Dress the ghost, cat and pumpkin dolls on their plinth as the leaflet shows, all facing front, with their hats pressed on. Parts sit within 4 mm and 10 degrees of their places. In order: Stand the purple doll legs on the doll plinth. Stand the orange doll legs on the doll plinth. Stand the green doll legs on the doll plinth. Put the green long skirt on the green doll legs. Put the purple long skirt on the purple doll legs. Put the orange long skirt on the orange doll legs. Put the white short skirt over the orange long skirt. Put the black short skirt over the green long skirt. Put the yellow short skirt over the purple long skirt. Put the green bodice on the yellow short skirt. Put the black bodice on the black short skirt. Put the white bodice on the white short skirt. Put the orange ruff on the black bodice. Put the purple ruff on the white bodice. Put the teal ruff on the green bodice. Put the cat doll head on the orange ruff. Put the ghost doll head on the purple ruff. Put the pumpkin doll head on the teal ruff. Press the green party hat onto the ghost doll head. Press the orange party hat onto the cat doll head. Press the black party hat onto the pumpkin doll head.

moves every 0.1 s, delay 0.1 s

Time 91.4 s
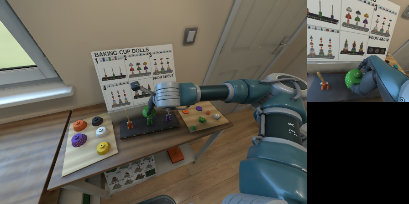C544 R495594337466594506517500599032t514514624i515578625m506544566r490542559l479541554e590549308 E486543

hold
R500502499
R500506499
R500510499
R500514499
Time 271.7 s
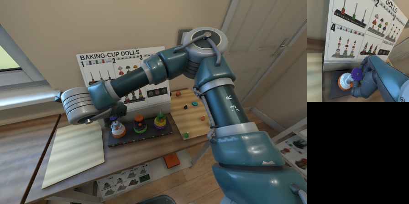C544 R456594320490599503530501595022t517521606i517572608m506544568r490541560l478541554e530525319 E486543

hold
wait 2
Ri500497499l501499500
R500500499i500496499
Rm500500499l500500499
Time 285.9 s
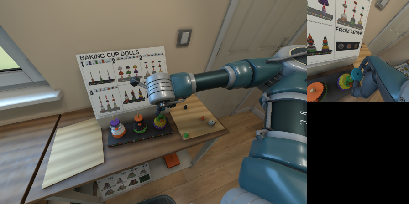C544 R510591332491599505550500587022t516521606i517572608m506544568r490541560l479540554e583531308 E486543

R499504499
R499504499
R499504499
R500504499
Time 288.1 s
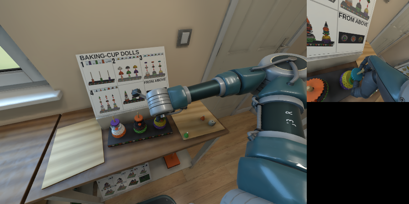C544 R510603332491599505550500587022t517521606i517572608m506544568r490541560l479540554e582536311 E486543

R499502499
hold
Rt499501500i500497500l500500501
Rt500501500i500499500l500500501
Rt500499500i500501500l500500499
Rt500498500i500501500l500500499
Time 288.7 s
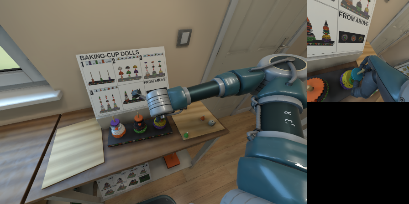C544 R510603332491599505550500587022t517521606i517572608m506544568r490541560l479540555e582537311 E486543

Rt500497500i500502500
Rt499497500i500502500
Rt499497501i499504500l500500501
Rt500498500m500500503r500500502l501499502
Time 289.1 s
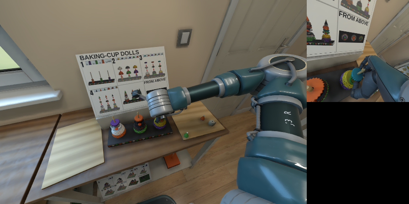C544 R510604332491599505550500587027t516518606i516575608m506544568r490541560l479540554e581537311 E486543

Rt500499500m500500505r500499504l501498503
Rm500500505r500499505
Rr500499503l500500502
Rm500500502r500500502
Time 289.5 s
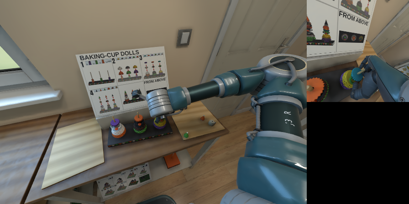C544 R510604332491599505550500587029t516516607i516577608m506544573r490540564l479538557e581537311 E486543

Rl500500501
Rl500500502
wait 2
R500496499
R500491498
R499485498
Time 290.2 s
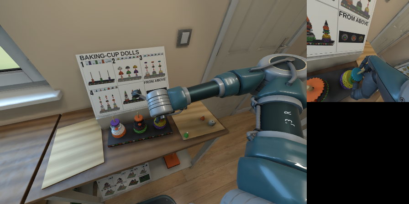C544 R510603332491599505550500587029t516516607i516577608m506544574r490540566l479539560e582537311 E486543

R499479499
R499474500
R498471499
R499472499e502486493
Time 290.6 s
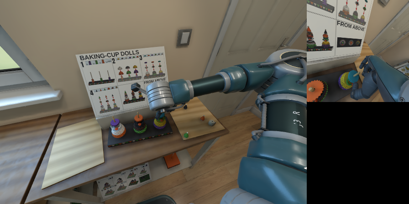C544 R510595332491599505550500587029t516516607i516577608m506544574r490540566l479539560e583533309 E486543

R499476499
R499483499
R499489499
R500494499
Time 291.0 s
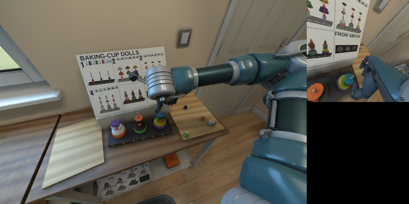C544 R509585332491599505550500587029t516516607i516577608m506544574r490540566l479539560e583529307 E486543

hold
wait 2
Rt500500501i500501502
Rt502496508i499507510
Rt503487515i499517516
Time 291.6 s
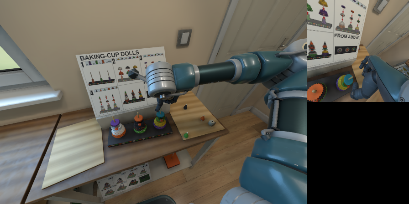C544 R510584332491599505550500587029t516516607i516578608m506544574r490540566l479539560e583528307 E486543

Rt498477514i499521512
Rt499478507i501515505
Rt499487501i501508500
Rt499495500i500505500
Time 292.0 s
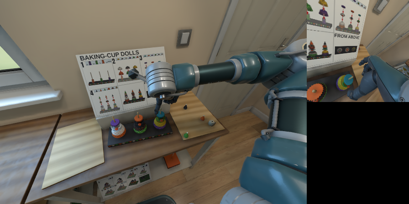C544 R510584332491599505550500587063t516494624i515601624m506544574r490540566l479539560e583528307 E486543

Rt499497500
Rt499498500
hold
hold
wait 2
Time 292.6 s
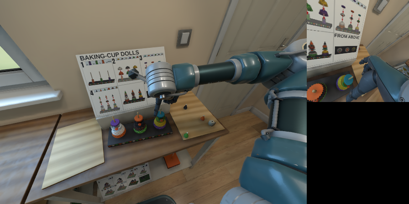C544 R510584332491599505550500587072t515488623i515606623m506544574r490540566l479539560e583528307 E486543

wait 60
R505500502500499500500t500503501i500497501
R512500506501497501500t500505501i500490502
R522500511501494502500t500506501
R530500517502491503500t500507501i500491501
